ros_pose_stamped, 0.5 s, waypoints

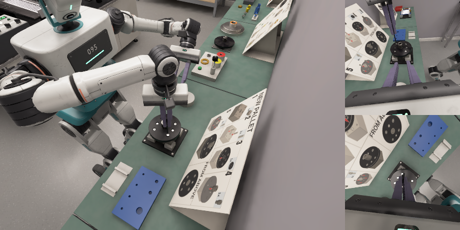R 512 -85 165, 0 0 -100, -88 -48 0, 4. L 452 110 147, 12 -78 -62, -99 -16 0, 30. Base. Camera 710 -409 695, -29 54 -79, 89 46 -1
right_pose: {position: {x: 0.5116, y: -0.0848, z: 0.1649}, orientation: {x: -0.860, y: 0.510, z: 0.002, w: 0.000}}
right_gripper: {position: 0.0044}
left_pose: {position: {x: 0.4518, y: 0.1097, z: 0.1472}, orientation: {x: 0.684, y: -0.584, z: 0.331, w: 0.285}}
left_gripper: {position: 0.0296}
base: {forward: 0.0000, left: 0.0000, turn_left: 0.000}

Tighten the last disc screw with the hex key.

right_pose: {position: {x: 0.5116, y: -0.0836, z: 0.1550}, orientation: {x: -0.994, y: 0.109, z: -0.001, w: 0.000}}
right_gripper: {position: 0.0000}
left_pose: {position: {x: 0.4513, y: 0.1091, z: 0.1473}, orientation: {x: 0.684, y: -0.584, z: 0.331, w: 0.285}}
base: {forward: 0.0001, left: 0.0000, turn_left: 0.000}
